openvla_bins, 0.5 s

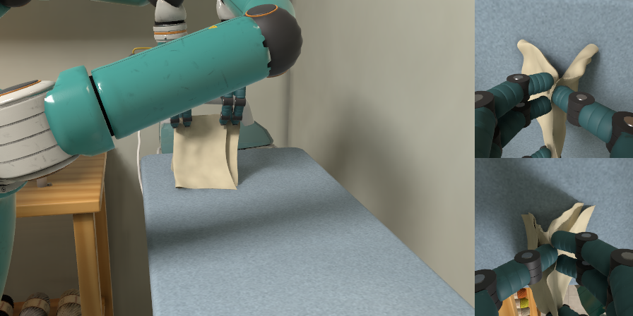R -16 -77 1067, -7 96 25, 20 26 -94, 0, tips 0 -5 142, 12 6 144, -12 7 144. L -108 -73 1049, 7 95 30, -19 -29 94, 0, tips 0 7 143, 12 -8 144, -12 -8 145. Camera 1245, 0 -95 -30

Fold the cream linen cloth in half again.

138 126 97 128 128 128 0 128 128 128 128 128 128 128 128 128 138 126 97 128 128 128 0 128 128 128 128 128 128 128 128 128
